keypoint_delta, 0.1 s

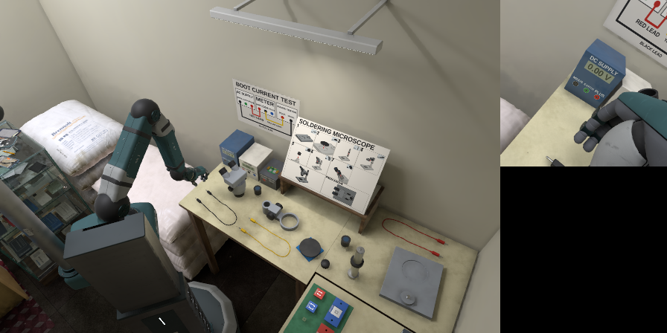R -371 1209 1077, -14 98 12, 66 0 75, 31, tips 15 24 124, 21 70 126, 4 70 125. Base. Camera 2156, -7 72 69, 100 9 0

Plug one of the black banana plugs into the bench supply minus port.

R500518500497501497503501504t500500500i500500500m500500500
